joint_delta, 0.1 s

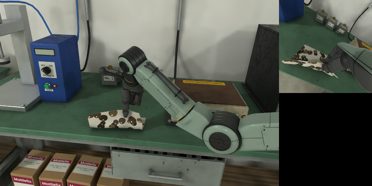R joints -69 61 64 -27 -109 64, 409 671 942, -14 13 -98, 99 -7 -15, 0, tips 19 48 150, 22 65 151, 8 54 76, -14 52 68. Torso joints 464. Camera -335 522 1385, 90 12 -43, 14 -99 1

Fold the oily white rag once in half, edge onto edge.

R548521457595510516500t502516495i502486496m500500501r500500500
